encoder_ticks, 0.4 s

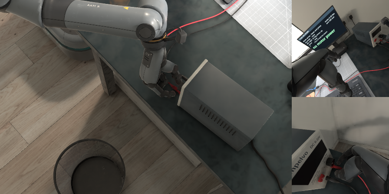R joints 56 41 -51 75 -148 79 -39, 712 -166 35, 55 31 -78, 11 -95 -30, 8, tips 17 29 124, 25 64 125, 6 44 75, -13 40 66. L joints 64 60 -38 100 -120 87 -135, 596 133 240, 0 0 -100, -100 0 0, 96, tips 17 13 122, 29 -106 123, 6 -107 125, -18 -107 121. Torso joints 550. Camera 924 -469 1125, -21 20 -96, 68 73 1
2683,2517,1469,2902,365,2950,1603,8,17,29,124,25,64,125,6,44,75,-13,40,66,2774,2726,1615,3187,678,3037,516,96,17,13,122,29,-106,123,6,-107,125,-18,-107,121,550

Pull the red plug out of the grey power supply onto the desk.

2694,2521,1451,2895,377,2941,1610,8,16,30,124,24,64,125,6,43,75,-13,40,67,2774,2726,1615,3187,678,3037,516,96,17,13,122,29,-106,123,6,-107,125,-18,-107,121,550
